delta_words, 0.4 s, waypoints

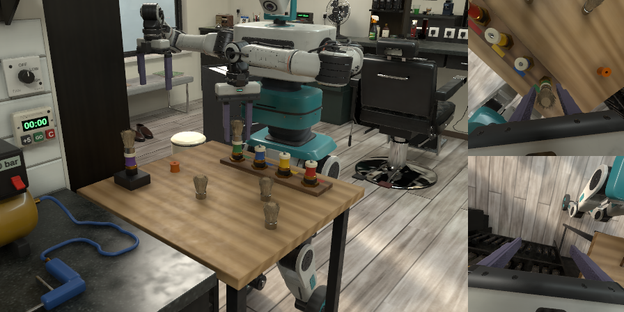R -295 362 1636, 0 100 0, 80 0 -61, 128. L 12 449 1288, 0 100 0, -97 0 -24, 54. Base. Camera 542, 0 37 93, 100 0 0

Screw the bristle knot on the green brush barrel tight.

R right 0 L right 0 ccw 45
